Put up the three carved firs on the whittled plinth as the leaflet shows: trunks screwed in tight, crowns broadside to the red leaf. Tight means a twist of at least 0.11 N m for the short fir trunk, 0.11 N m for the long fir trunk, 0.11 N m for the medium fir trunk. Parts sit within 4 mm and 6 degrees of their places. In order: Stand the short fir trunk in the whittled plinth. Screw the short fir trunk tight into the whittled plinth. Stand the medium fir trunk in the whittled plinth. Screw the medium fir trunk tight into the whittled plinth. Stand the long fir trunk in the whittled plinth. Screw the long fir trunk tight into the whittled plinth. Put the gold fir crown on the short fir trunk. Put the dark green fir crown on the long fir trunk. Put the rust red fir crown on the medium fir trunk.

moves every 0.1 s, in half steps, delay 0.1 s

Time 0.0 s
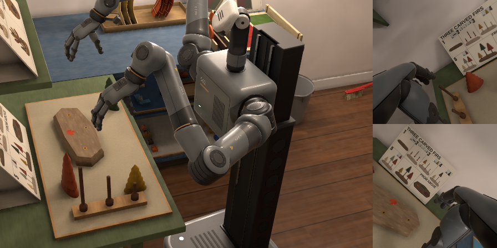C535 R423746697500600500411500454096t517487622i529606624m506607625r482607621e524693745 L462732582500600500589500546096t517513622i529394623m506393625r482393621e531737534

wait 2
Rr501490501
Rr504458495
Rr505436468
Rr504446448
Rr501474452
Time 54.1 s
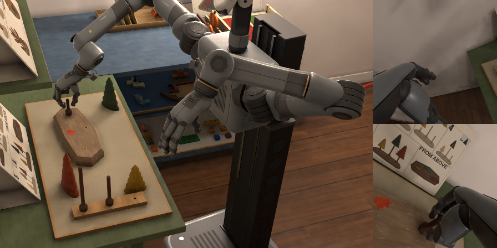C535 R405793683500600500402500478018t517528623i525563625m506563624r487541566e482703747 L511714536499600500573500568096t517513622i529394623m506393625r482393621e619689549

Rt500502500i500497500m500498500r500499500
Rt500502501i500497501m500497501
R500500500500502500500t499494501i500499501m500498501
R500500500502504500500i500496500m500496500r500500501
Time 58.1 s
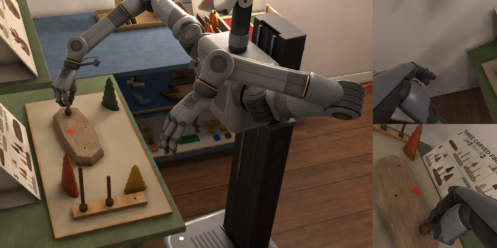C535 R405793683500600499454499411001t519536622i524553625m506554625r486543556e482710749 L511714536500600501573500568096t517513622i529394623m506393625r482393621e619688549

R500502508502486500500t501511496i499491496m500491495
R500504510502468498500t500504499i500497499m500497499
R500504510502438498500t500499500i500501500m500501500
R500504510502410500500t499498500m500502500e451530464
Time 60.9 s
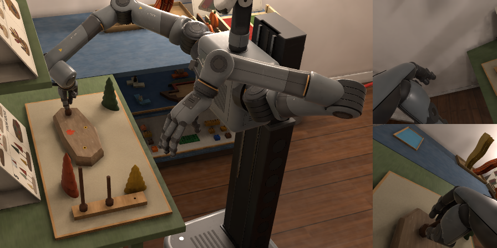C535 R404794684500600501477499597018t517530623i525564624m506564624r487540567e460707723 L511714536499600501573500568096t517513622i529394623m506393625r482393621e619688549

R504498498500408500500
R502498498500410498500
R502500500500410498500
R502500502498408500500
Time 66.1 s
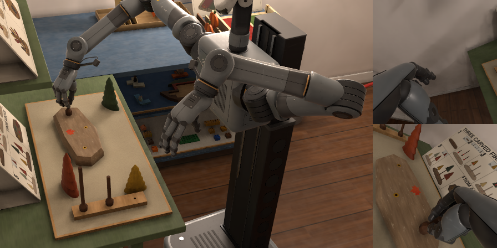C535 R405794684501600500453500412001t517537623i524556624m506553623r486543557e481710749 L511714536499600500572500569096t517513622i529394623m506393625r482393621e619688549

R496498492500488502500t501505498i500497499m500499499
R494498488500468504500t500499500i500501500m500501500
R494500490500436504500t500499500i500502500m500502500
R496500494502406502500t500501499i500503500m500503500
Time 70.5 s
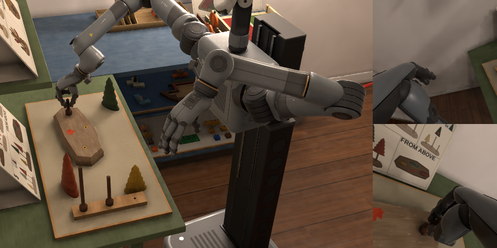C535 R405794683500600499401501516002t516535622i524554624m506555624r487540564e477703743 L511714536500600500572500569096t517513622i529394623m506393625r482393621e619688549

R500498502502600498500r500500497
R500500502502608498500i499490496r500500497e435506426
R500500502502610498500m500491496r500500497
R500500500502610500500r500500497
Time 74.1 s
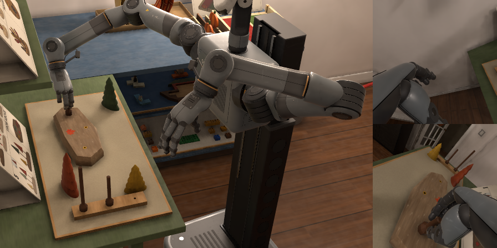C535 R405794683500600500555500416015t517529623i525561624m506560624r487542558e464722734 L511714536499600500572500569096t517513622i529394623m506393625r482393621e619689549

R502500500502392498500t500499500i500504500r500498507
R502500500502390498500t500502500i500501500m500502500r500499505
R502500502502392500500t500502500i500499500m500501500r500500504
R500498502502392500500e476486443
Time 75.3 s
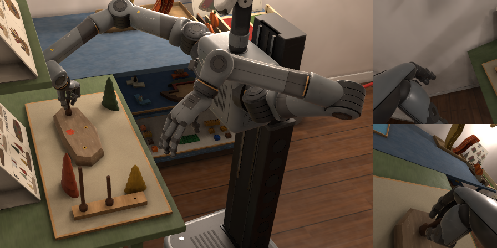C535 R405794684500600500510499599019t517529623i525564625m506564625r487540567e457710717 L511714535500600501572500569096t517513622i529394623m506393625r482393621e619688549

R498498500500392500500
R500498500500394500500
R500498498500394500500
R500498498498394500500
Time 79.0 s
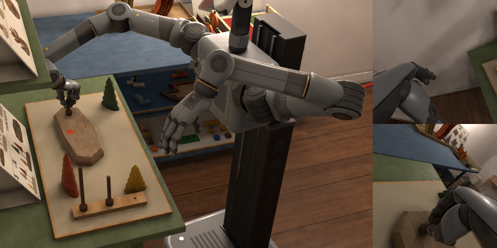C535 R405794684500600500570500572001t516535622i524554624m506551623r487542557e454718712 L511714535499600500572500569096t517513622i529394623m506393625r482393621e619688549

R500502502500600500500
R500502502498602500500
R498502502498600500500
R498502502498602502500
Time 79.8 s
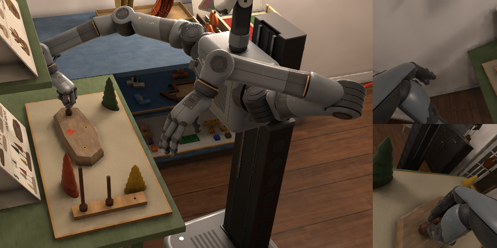C535 R405794684500600501575500433001t516535622i524554624m506552624r487542557e462723730 L511714536499600501572500569096t517513622i529394623m506393625r482393621e619688549

R498502502498602502500
R498502502498602500500
R498502502498602500500
R498502502498602502500
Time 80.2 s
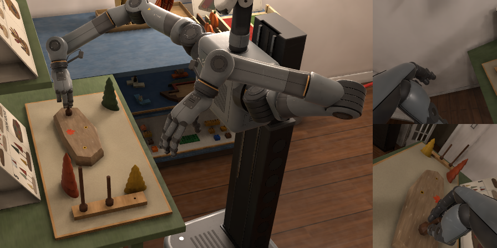C535 R405794684501600500507500400001t516536622i524554624m506552623r487542557e474716744 L512714536499600501572500569096t517513622i529394623m506393625r482393621e619688549

R498500502498596502500
R498500502498560502500
hold
Rt504514495i499490496m500495498r500501499
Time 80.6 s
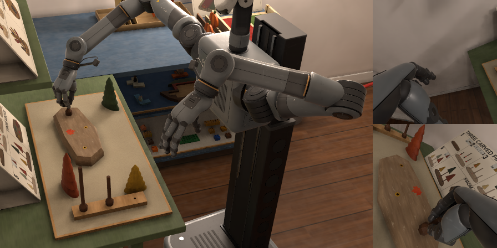C535 R405794684500600499454499411001t516536622i524554624m506552624r487542557e481710749 L512714536499600500572500569096t517513622i529394623m506393625r482393621e619688549

R498500500500500500500t504512496i499491496m500496498
Rt503514495i499490496
Rt503515495i499489496m500495498
R498500500500498500500t502512496i499492497m500496498
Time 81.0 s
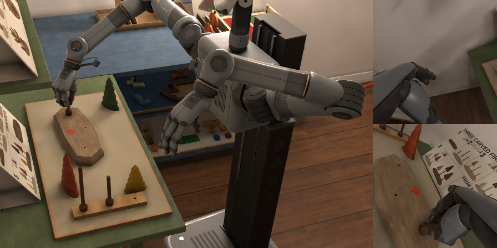C535 R405794684500600499453499411001t517535623i524555624m506551624r486543556e481710749 L511714536499600500572500569096t517513622i529394623m506393625r482393621e619688549

R498500500502486500500t501504499i500497499m500499499
R498502498502470502500t500499500i500501500m500501500
R498502498502438500500t500499500i500501500m500502500e469520479
R500502500502408500500t500498500i500502500m500503501
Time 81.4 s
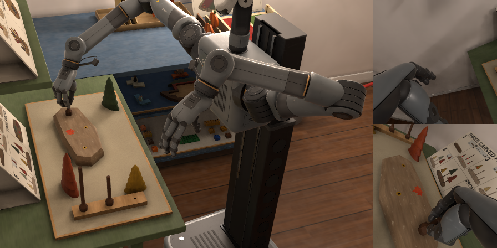C535 R405794684499600500470500405004t518534623i524556625m506552623r486543556e478713747 L512714536499600500572500569096t517513622i529394623m506393625r482393621e619688549

R500502498500394500500i500502499m500503500
R500502500500392498500t500495500i501507500m500508500r500499502
R502500500502394498500t499495500i501507499m500510500r500499505
R502498500502392500500i500505500r500499505e443524420
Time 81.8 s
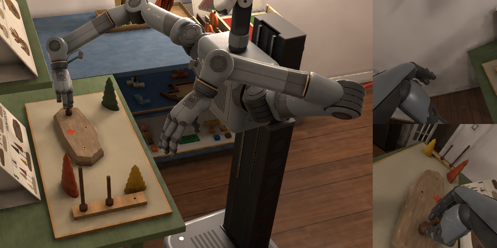C535 R405794684499600500546500411012t517531623i525561625m506557624r486542557e465722734 L511714536499600500572500569096t517513622i529394623m506393625r482393621e619688549

R502500500502392500500t500500501r500499505
R502500500504392498500r500499505
R502500502504392498500r500499505
R500500502502392500500t500501500r500499504
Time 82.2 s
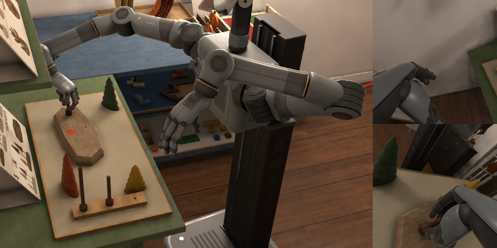C535 R406794684499600499596500474019t517529624i525564624m506564624r487541564e456724718 L511714536499600500572500569096t517513622i529394623m506393625r482393621e619688549

R500498502502394500500
R500498502504392500500
R500500502504392500500
R500500500502392500500e504458502
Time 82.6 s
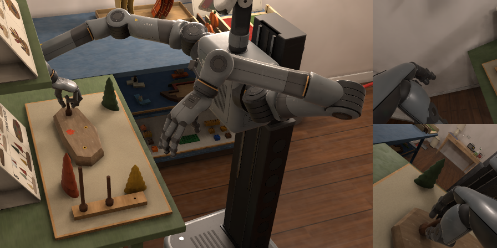C535 R405794684500600500586500552018t517530624i525564624m506564624r487540567e454719712 L511714536500600500572500569096t517513622i529394623m506393625r482393621e619688549

R498498502502392500500
R498498502502392500500
R500498500500394500500
R500500500500394500500
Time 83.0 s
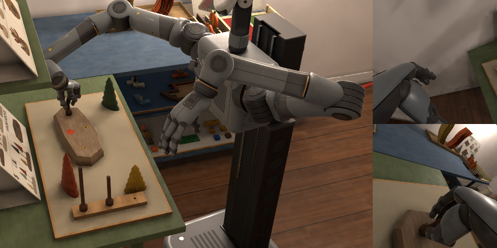C535 R405794684500600500520500598018t517530624i525564624m506564624r487540567e457711718 L511714535500600501572500569096t517513622i529394623m506393625r482393621e619689549

R498500500500394500500
R498498498500394500500
R500498498500394500500e548474566
R500500498500396500500
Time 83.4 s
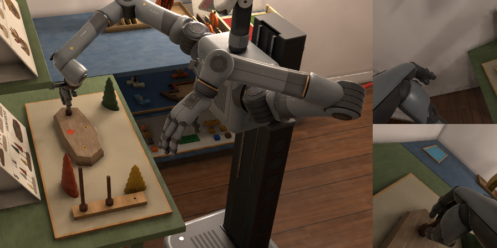C535 R405794684500600500442500581018t517529624i525564624m506564624r487540567e465705731 L511714536500600501572500569096t517513622i529394623m506393625r482393621e619689549

R500500498500394500500
R502500500498396500500
R502498500498406500500
R500500500498414500500
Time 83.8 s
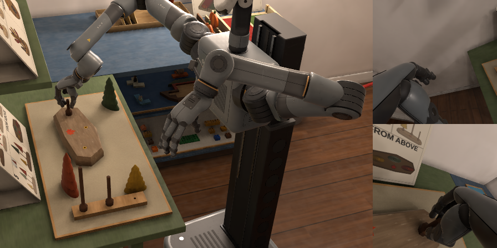C535 R405794684501600501401500516018t517529624i525564624m506564624r487540567e478704744 L511714536500600501572500569096t517513622i529394623m506393625r482393621e619689549

R498500500498434500500
R496498502498468502500
hold
R500500500498500500500
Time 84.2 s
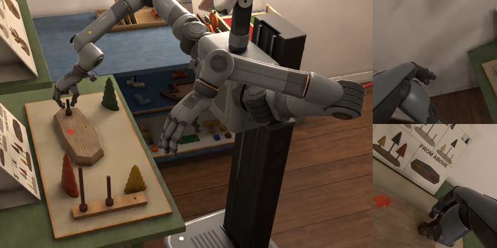C535 R405794684499600501403500477018t517529624i525564624m506564624r487540567e481704747 L511714536499600500572500569096t517513622i529394623m506393625r482393621e619689549

R500500500
hold
Rt500505500i500496500m500496500
hold
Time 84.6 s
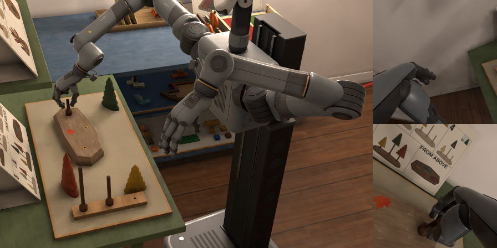C535 R405794684499600501403500477017t517530624i525564624m506563624r487540567e482704747 L511714536499600500572500569096t517513622i529394623m506393625r482393621e619689549

R502500500498504498500t500505500i500496500
Rt500500499i500495500m500496500
R500500500500504500500m500496500
R500500500500508500500i500495500m500496500
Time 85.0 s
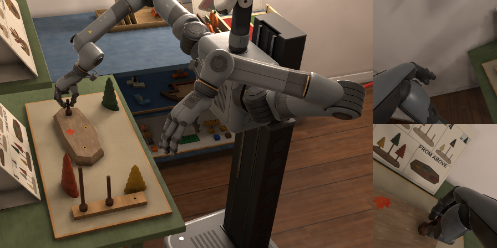C535 R405794684500600500402500479010t517532623i524558625m506558624r487540567e482704747 L511714536499600500572500569096t517513622i529394623m506393625r482393621e619689549

R502500500500514500500t500499500i500495500m500496500
R502500500500522500500i500495500m500496500
R502500500500536500500i500500499m500496500
R502500500500550498500t500503500i500497499m500500499
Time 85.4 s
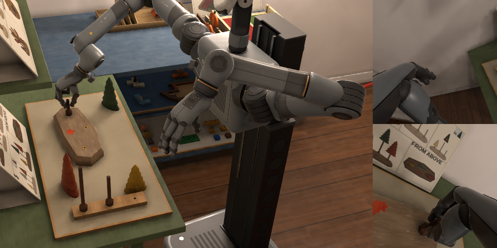C535 R405794684500600499400500497007t517531623i524556625m506554624r487540567e480704746 L511714536499600500572500569096t517513622i529394623m506393625r482393621e619689549

R502500500500568498500t501511497i499493497m500497498r500500498e461496465
R500500500502592500500t502518494i499489496m500493496r500500497
R500500502502606500500t502518493i499488495
R500500502502610498500t503518494i499488496m500492496r500500497
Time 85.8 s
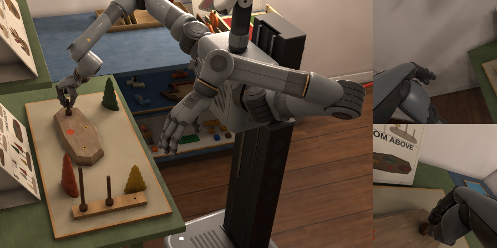C535 R405794684500600499418501558002t516535622i524554624m506553624r487540564e469704736 L511714535499600500572500569096t517513622i529394623m506393625r482393621e619689549

R500500502502610498500m500492496r500500497e441512422
R500500502502610498500
R502502502502610498500r500500497
R502502502500608498500
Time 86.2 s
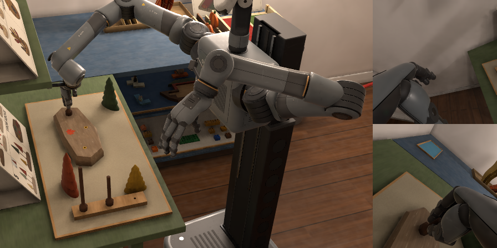C535 R405794684500600500489500599002t516535623i524553625m506553623r487540561e458708721 L511714535499600500572500569096t517513622i529394623m506393625r482393621e619689549

R502502502500608500500
R502502502500610500500r500501497
R502502502500610498500
R502502502500608498500
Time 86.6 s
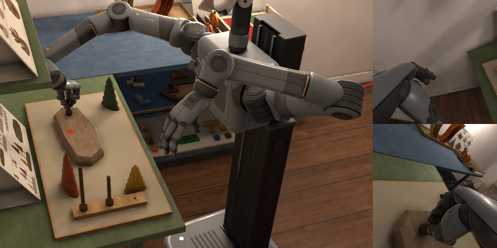C535 R405794684501600500567500575002t516535623i524553625m506553623r487541558e454717712 L511714536499600500572500569096t517513622i529394623m506393625r482393621e619689549

R502502502500608500500
R502502502500608502500t504518493r500501499
R500502502500608500500
R500502502500610500500
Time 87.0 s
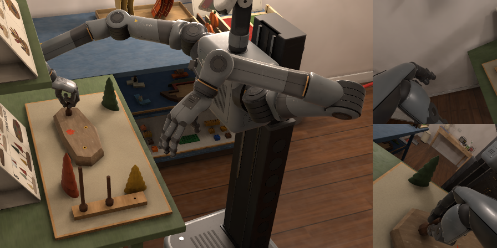C535 R405794684501600500600499502001t516535623i524553625m506552623r487542557e454725714 L511714536499600500572500569096t517513622i529394623m506393625r482393621e619689549

R500502502500610502500e524500565
R500502502500608502500
R500502502500610502500
R500502502500610502500
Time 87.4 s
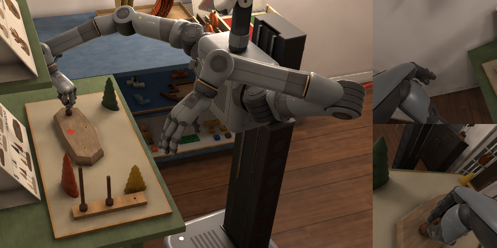C535 R406794684501600500569500427001t516535623i524553625m506553623r486542556e462723730 L511714536499600501572500569096t517513622i529394623m506393625r482393621e619688549

R498502502498610502500
R498502502498610502500
R498502502500610502500
R498502502500610502500
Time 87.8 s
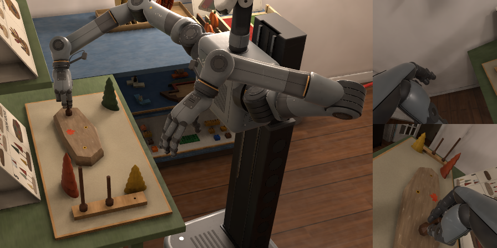C535 R405794683501600500492500400001t516535622i524553625m506553623r486542556e475715745 L512714536499600501572500569096t517513622i529394623m506393625r482393621e619688549

R500500502500588502500
R500500502500546502500
hold
Rt504515495i499490496m500494497r500501500
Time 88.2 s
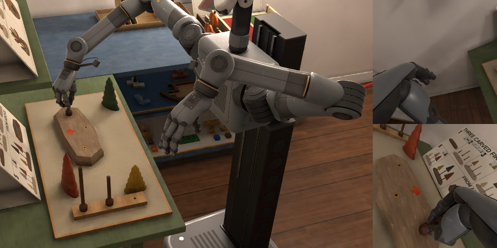C535 R405794683501600500453500412001t516535622i524554625m506553624r487542556e481710749 L511714535500600501572500569096t517513622i529394623m506393625r482393621e619688549

Rt504512496i499491496m500495497
R498500502500494500500t502507498i500495498m500497499
R498500500500482500500t500501500i500499500m500499500r500499500
R498502500502458502500t499499500i500501500m500501500
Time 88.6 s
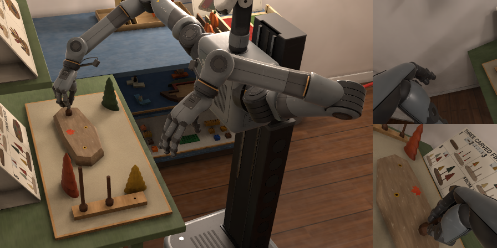C535 R405794683501600499459500409003t517534623i524555625m506553624r486543556e481711749 L512714535499600500572500569096t517513622i529394623m506393625r482393621e619688549

R498504500502424502500t499499500i500501500m500502500e457526470
R498504498502400500500t500498500i500501500m500503500
R498504496500394500500t500497500i500501499m500503500
R500504498500394500500t500491500i501511499m500511500r500499503
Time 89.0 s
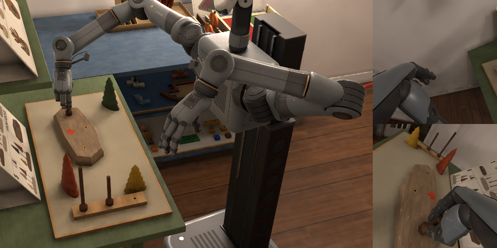C535 R405795683499600500525500403008t516532623i524557626m506556624r487542556e470718740 L511714536499600500572500569096t517513622i529394623m506393625r482393621e619688549

R502502500502394500500t500486500i502518498m500516500r500499505
R504502500502392500500t500483501i502522499m500517501r500500507
R504502500502394498500i501514500m500515501r500499506
R504502500504394500500t500494500r500499505
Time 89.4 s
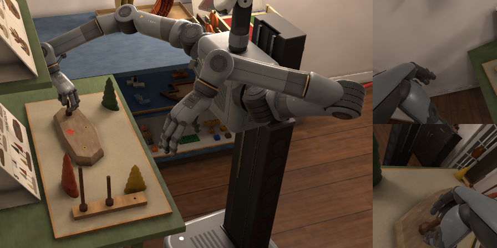C535 R406795683500600498587500451043t516516624i526578624m506574624r487541563e459725724 L511714536499600500572500569096t517513622i529394623m506393625r482393621e619688549

R502502500504392500500t501499500i500500501
R502502502504392500500i500499500r500500502
R502502504502394500500e487474466
R500502504502394502500
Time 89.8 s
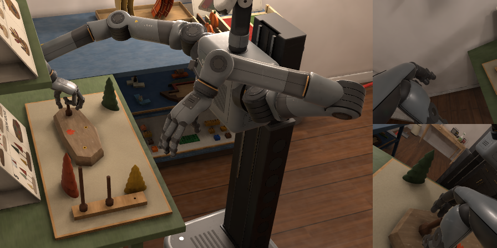C535 R406796684500600499595500530047t517515624i526578625m506578625r487540566e454723713 L511714535500600500572500569096t517513622i529394623m506393625r482393621e619688549

R500502502502392502500
R500502502502394502500
R498502502502394502500
R498502504502394502500
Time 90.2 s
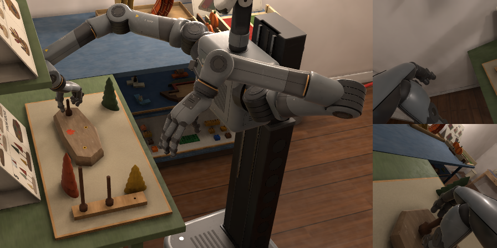C535 R406796684500600500544500590047t517515624i526578624m506578625r487540566e455715715 L511714535500600500572500569096t517513622i529394623m506393625r482393621e619688549

R498500502500394500500
R498500500500394500500e527462543
R498502500500394502500
R498502500500394500500
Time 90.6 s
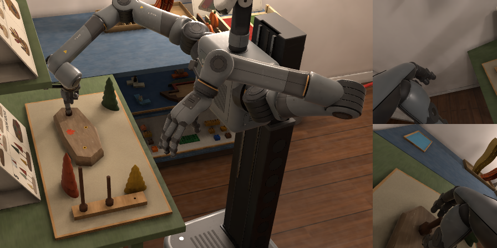C535 R405797685500600500464500593047t517515624i526578624m506578625r487540566e461708725 L511714536500600501572500569096t517513622i529394623m506393625r482393621e619688549

R498500500500396500500
R498500498500396502500
R498502498500394502500
R498502498500406500500
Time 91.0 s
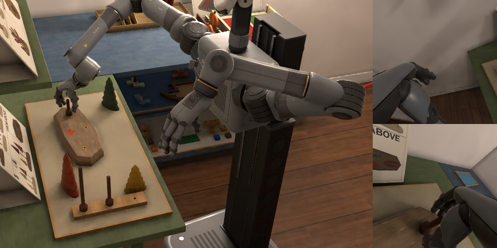C535 R405797685500600501408500538047t517515624i526578624m506578625r487540566e472705739 L511714536499600501572500569096t517513622i529394623m506393625r482393621e619688549

R500500500498428500500
R500506502498454500500
R498518504498480500500
R498526504
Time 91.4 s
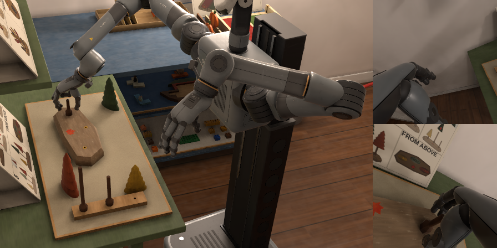C535 R405799685500600501400500501047t517515624i526578624m506578625r487540566e477705744 L511714536499600500572500569096t517513622i529394623m506393625r482393621e619688549

R498524502
R500516502
hold
R500502500
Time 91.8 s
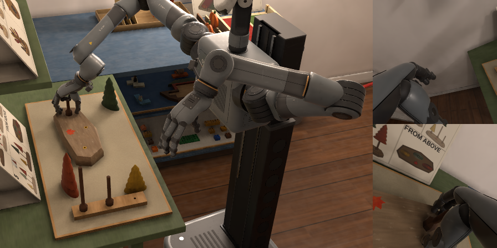C535 R405803685500600500400500501047t517515624i526578624m506578625r487540566e476706743 L511714536499600500572500569096t517513622i529394623m506393625r482393621e619688549

hold
hold
Rt500503500i500498500m500498500
R500500498500504500500t500508500i499493500m500492500
Rt500512500i499489500m500488500
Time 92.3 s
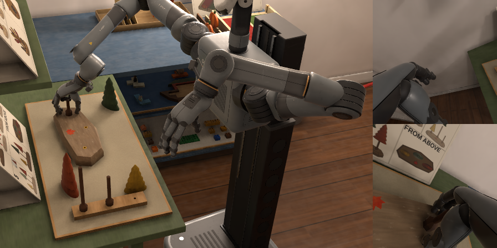C535 R405803685500600500400500502043t517517624i526576624m506576625r487540566e476706743 L511714536499600500572500569096t517513622i529394623m506393625r482393621e619688549

R500500500500506500500t500512500i499489500m500488500
R500500500500510500500t500511500i499489500m500489500
R500500500500514500500t500506500i500496500m500495500
R500500502500522500500t500498500i500495500m500495500e488496488
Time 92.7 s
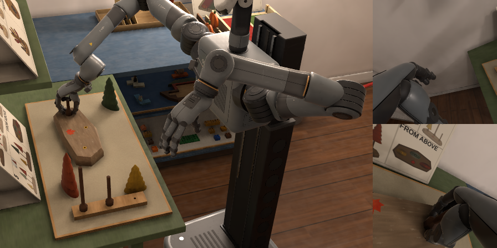C535 R405802685500600500400500510021t516526624i525565625m506563625r487540566e475706742 L512714536499600500572500569096t517513622i529394623m506393625r482393621e619688549

R500502502500530500500t502510497i500495498m500497498r500500499
R500502500500542500500t503522493i499490497m500492496r500500497
R502502500500550500500t504532488i499486495m500489494
R500500500500552500500t505529489r500500497
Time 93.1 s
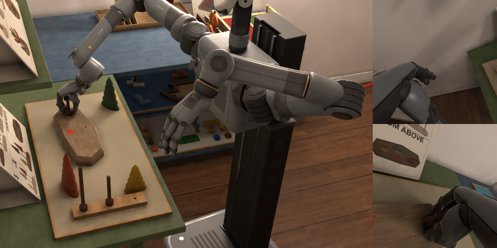C535 R405803685500600499408500539015t514529623i525564624m506557622r487540564e471706738 L512714536499600500572500569096t517513622i529394623m506393625r482393621e619688549

R498500500502554500500t506529489i499484495m500492497r500500497
R498500500502554500500
R498500500500554500500r500500497
R500500502500554498500t508527490r500500497e473506463
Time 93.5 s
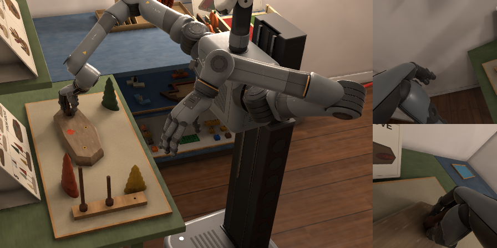C535 R406803685500600500430500572013t513530623i525563625m506555622r487540561e465708731 L512714535499600500572500569096t517513622i529394623m506393625r482393621e619688549

R500500502500554498500t508525491i499486495m500495497
R498500500500554500500t508522493i499488496m500499500r500501498
R498500500500554500500t509520494i499489497m500501501r500501498
R498500500500554498500t509519495m500502501
